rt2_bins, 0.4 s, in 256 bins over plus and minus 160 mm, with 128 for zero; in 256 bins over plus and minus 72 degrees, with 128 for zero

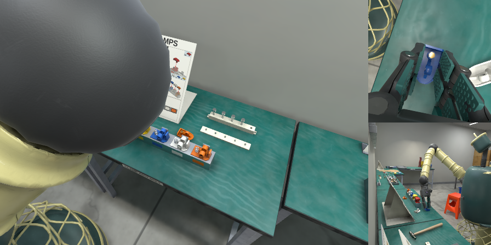R 519 1 34, -14 40 -91, 95 33 0, 25. Base. Camera 377 -571 637, 48 42 -77, 67 -74 1

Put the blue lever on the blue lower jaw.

0 128 128 128 128 128 128 254 128 128 128
